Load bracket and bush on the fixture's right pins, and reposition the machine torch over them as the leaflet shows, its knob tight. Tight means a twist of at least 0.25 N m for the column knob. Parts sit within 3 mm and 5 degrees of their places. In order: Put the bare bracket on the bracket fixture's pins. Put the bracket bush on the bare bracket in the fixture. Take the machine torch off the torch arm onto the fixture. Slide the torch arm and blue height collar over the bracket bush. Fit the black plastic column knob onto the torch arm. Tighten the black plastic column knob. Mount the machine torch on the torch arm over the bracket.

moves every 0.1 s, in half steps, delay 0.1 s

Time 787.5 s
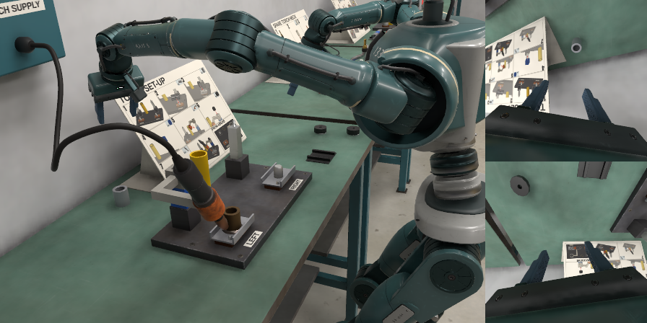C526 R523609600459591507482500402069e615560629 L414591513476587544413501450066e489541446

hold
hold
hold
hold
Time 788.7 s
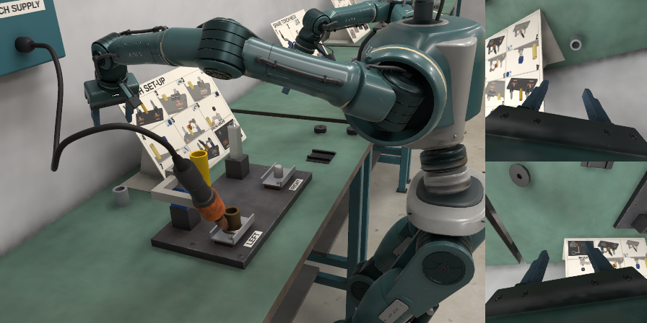C526 R521609602459591508482500402069e612560632 L411600515476586544413501450066e484547446

L494584497e484562486
L493586495
L493586493
L493578495
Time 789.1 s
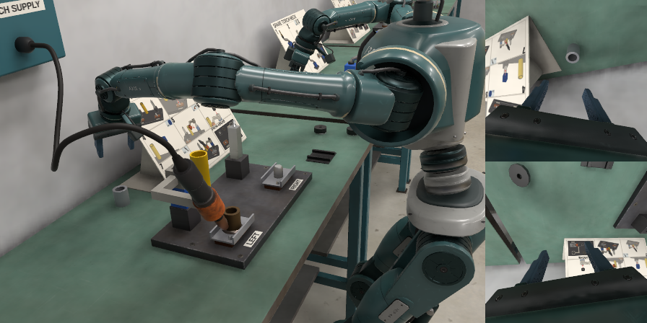C526 R521609602459591508482500402069e612560632 L409619514476586544413501450066e481559445

L494566497
L496546498
L498530496
L498514498
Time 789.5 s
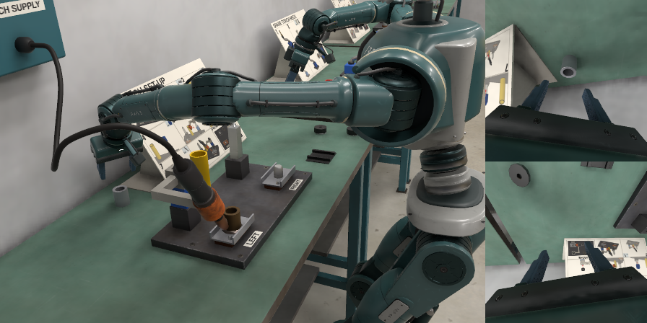C526 R521609602459591508482500402069e612560632 L408630514476586544413501450066e480565445

hold
L500500500
hold
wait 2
L500504502
